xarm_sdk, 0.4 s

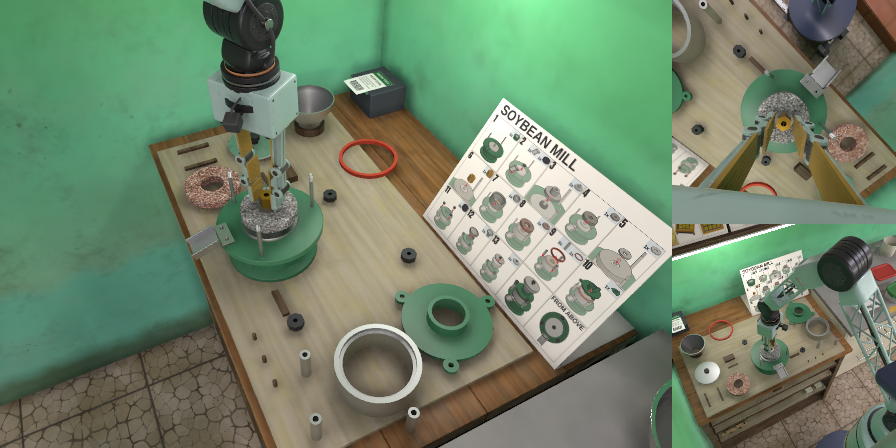R 669 252 169, 0 0 -100, -58 81 0, 37. Base. Camera 463 -462 835, 31 62 -72, 90 -44 0
arm.set_servo_cartesian([668.7, 251.7, 168.9, -179.8, -0.2, -144.4])
arm.set_gripper_position(178)
base.move(0.0, 0.0, 0.0)

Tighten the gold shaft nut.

arm.set_servo_cartesian([668.4, 250.8, 168.7, -179.9, 0.0, -148.0])
arm.set_gripper_position(212)
base.move(0.0, 0.1, 0.0)
